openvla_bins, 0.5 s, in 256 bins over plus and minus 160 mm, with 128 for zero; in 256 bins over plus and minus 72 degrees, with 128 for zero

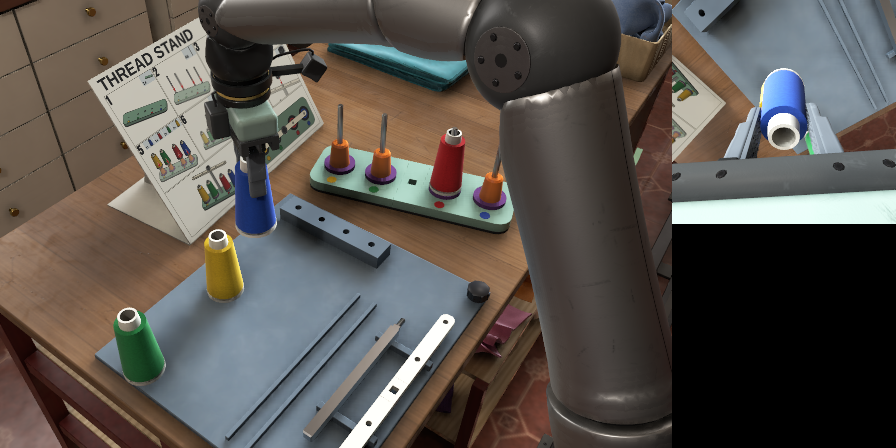R -110 -63 832, -1 73 68, 40 63 -67, 43. Base. Camera 762, 1 -73 -68

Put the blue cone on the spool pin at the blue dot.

208 94 155 128 128 128 76 128 128 128
